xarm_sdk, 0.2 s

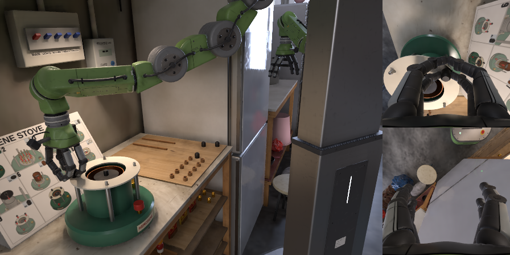R 466 -295 318, 0 0 -100, 0 100 0, 126, tips 18 -74 147, 18 74 147, -18 74 147, -18 -74 147. L 114 771 178, 0 0 -100, 77 64 0, 0, tips 19 7 143, 18 -5 142, -18 -16 145, -18 15 145. Base. Camera -659 726 542, 87 -37 -33, -41 -91 -4
right.set_servo_cartesian([465.9, -294.9, 318.2, -180.0, -0.1, -180.0])
right.set_gripper_position(850)
right.move_thumb(18.4, -73.8, 146.7)
right.move_index(18.4, 73.6, 146.7)
right.move_middle(-18.4, 73.6, 146.7)
right.move_ring(-18.4, -73.7, 146.7)
left.set_servo_cartesian([114.1, 771.2, 178.5, 179.8, 0.0, 130.0])
left.set_gripper_position(0)
left.move_thumb(18.6, 6.8, 142.8)
left.move_index(18.4, -4.8, 141.8)
left.move_middle(-18.4, -15.9, 145.4)
left.move_ring(-18.4, 14.5, 145.3)
base.move(0.0, 0.0, 0.0)

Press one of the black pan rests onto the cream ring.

right.set_servo_cartesian([466.0, -294.3, 318.3, -179.9, -0.1, -180.0])
left.set_servo_cartesian([113.4, 770.2, 174.3, 179.9, -0.1, 130.0])
left.move_thumb(18.6, 1.3, 140.0)
left.move_index(18.4, 3.0, 138.1)
left.move_middle(-18.4, 4.7, 136.7)
left.move_ring(-18.4, -5.1, 136.7)
base.move(-0.1, 0.0, 0.0)
